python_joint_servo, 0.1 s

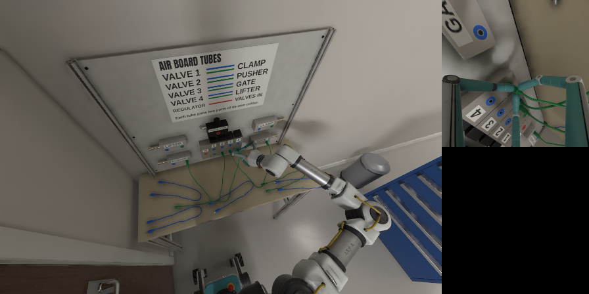R joints 105 76 -86 111 -106 44 84, 700 -263 110, 78 28 -56, -55 74 -39, 10, tips 0 -9 166, 11 6 166, -10 7 166. Torso joints 206. Base. Head -16 53. Camera 213 -30 868, 57 -17 -80, -28 -96 0
arm.servo_j([1.837, 1.330, -1.508, 1.941, -1.841, 0.764, 1.475])
arm.gripper.move(0.010)
arm.move_thumb(0.000, -0.009, 0.166)
arm.move_index(0.011, 0.006, 0.166)
arm.move_middle(-0.010, 0.007, 0.166)
torso.move(0.206)
base.move(0.000, 0.000, 0.000)
head.move(-0.287, 0.930)

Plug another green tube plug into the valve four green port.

arm.servo_j([1.840, 1.320, -1.503, 1.989, -1.993, 0.793, 1.619])
arm.gripper.move(0.000)
arm.move_thumb(0.000, -0.004, 0.162)
arm.move_index(0.002, 0.001, 0.161)
arm.move_middle(-0.002, 0.001, 0.162)
head.move(-0.288, 0.931)
